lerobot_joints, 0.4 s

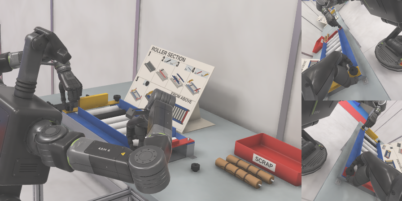R joints 121 73 -85 121 127 -75 -38, 383 -215 904, -1 0 -100, 4 100 0, 16, tips 15 25 124, 15 67 126, 7 45 62, -10 43 56, -22 41 51. L joints 126 78 -91 118 130 -78 -46, 385 254 902, 0 0 -100, -2 100 0, 26, tips 15 -19 124, 15 -75 126, 6 -43 74, -10 -40 66, -21 -39 60. Torso joints 125. Base. Camera -509 -1389 1598, 59 73 -33, 79 -61 6
{"right_j1.pos": 120.8, "right_j2.pos": 73.4, "right_j3.pos": -85.3, "right_j4.pos": 121.2, "right_j5.pos": 127.4, "right_j6.pos": -75.0, "right_j7.pos": -38.0, "right_grip.pos": 17, "right_thumb_x.pos": 14.8, "right_thumb_y.pos": 25.1, "right_thumb_z.pos": 124.4, "right_index_x.pos": 14.7, "right_index_y.pos": 67.1, "right_index_z.pos": 125.6, "right_middle_x.pos": 6.6, "right_middle_y.pos": 45.4, "right_middle_z.pos": 62.3, "right_ring_x.pos": -10.2, "right_ring_y.pos": 42.5, "right_ring_z.pos": 55.9, "right_little_x.pos": -21.9, "right_little_y.pos": 41.5, "right_little_z.pos": 51.3, "left_j1.pos": 125.6, "left_j2.pos": 77.9, "left_j3.pos": -91.0, "left_j4.pos": 118.3, "left_j5.pos": 129.6, "left_j6.pos": -78.5, "left_j7.pos": -46.0, "left_grip.pos": 27, "left_thumb_x.pos": 14.8, "left_thumb_y.pos": -18.5, "left_thumb_z.pos": 124.5, "left_index_x.pos": 15.0, "left_index_y.pos": -75.3, "left_index_z.pos": 125.7, "left_middle_x.pos": 6.5, "left_middle_y.pos": -43.4, "left_middle_z.pos": 74.1, "left_ring_x.pos": -9.9, "left_ring_y.pos": -40.0, "left_ring_z.pos": 66.0, "left_little_x.pos": -21.1, "left_little_y.pos": -39.1, "left_little_z.pos": 59.5, "t1.pos": 124.7, "forward.pos": 0.0, "left.pos": 0.0, "turn_left.pos": 0.0}

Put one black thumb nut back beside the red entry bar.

{"right_j1.pos": 120.8, "right_j2.pos": 73.4, "right_j3.pos": -85.3, "right_j4.pos": 121.2, "right_j5.pos": 127.4, "right_j6.pos": -75.0, "right_j7.pos": -38.0, "right_grip.pos": 28, "right_thumb_x.pos": 14.8, "right_thumb_y.pos": 18.1, "right_thumb_z.pos": 124.4, "right_index_x.pos": 14.9, "right_index_y.pos": 75.1, "right_index_z.pos": 125.6, "right_middle_x.pos": 6.6, "right_middle_y.pos": 44.3, "right_middle_z.pos": 68.0, "right_ring_x.pos": -10.2, "right_ring_y.pos": 39.9, "right_ring_z.pos": 60.5, "right_little_x.pos": -21.9, "right_little_y.pos": 40.4, "right_little_z.pos": 54.8, "left_j1.pos": 125.6, "left_j2.pos": 77.9, "left_j3.pos": -91.0, "left_j4.pos": 118.3, "left_j5.pos": 129.6, "left_j6.pos": -78.5, "left_j7.pos": -46.0, "left_grip.pos": 27, "left_thumb_x.pos": 14.9, "left_thumb_y.pos": -18.3, "left_thumb_z.pos": 124.5, "left_index_x.pos": 15.0, "left_index_y.pos": -75.3, "left_index_z.pos": 125.6, "left_middle_x.pos": 6.5, "left_middle_y.pos": -43.5, "left_middle_z.pos": 74.2, "left_ring_x.pos": -10.0, "left_ring_y.pos": -39.9, "left_ring_z.pos": 66.0, "left_little_x.pos": -21.6, "left_little_y.pos": -39.1, "left_little_z.pos": 59.8, "t1.pos": 124.7, "forward.pos": -0.1, "left.pos": 0.0, "turn_left.pos": 0.0}
